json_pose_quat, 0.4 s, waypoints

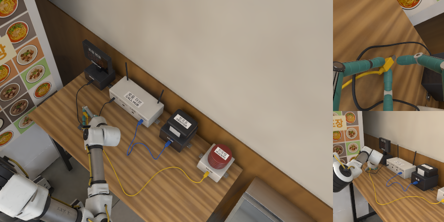R 498 -79 36, 33 74 -59, 91 -8 41, 19, tips 0 -14 201, 19 12 196, -11 5 202. Base. Camera -1 -660 1335, 48 17 -86, 49 -86 10
{"arm": {"position": [0.498, -0.079, 0.036], "rotation": [0.140, -0.596, -0.662, -0.433], "gripper": 0.019, "thumb": [0.000, -0.014, 0.201], "index": [0.019, 0.012, 0.196], "middle": [-0.011, 0.005, 0.202]}, "base": [0.000, 0.000, 0.000]}

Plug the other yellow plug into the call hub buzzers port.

{"arm": {"position": [0.509, -0.074, 0.059], "rotation": [0.142, -0.590, -0.667, -0.432], "gripper": 0.003, "thumb": [0.000, -0.009, 0.199], "middle": [-0.006, -0.002, 0.199]}, "base": [0.000, 0.001, 0.000]}
